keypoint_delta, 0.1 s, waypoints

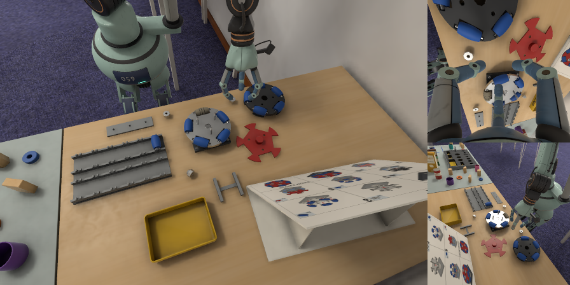R 97 469 456, 9 96 -25, -14 -23 -96, 53, tips 0 -34 146, 30 17 146, -30 17 146. Base. Camera 572, 2 86 50, 100 -3 0

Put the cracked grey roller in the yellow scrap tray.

R447505519499494447521472469t500504500i496498500m504498500 B500500500
